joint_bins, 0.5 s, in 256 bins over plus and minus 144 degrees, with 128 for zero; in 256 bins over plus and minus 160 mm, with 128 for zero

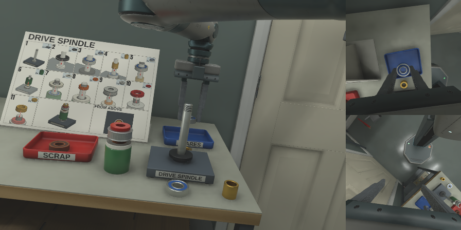R joints -9 145 31 133 -39 64 -129, 372 -240 1244, 0 0 -100, 0 100 0, 128. L joints 86 14 -92 78 -93 86 31, 675 25 961, 0 0 -100, -55 -84 0, 46. Torso joints 759. Base. Camera 79 562 1173, 76 -60 -26, -59 -80 13

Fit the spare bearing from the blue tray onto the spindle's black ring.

128 128 128 128 128 128 128 255 134 135 131 139 134 133 133 72 129 128 128 128
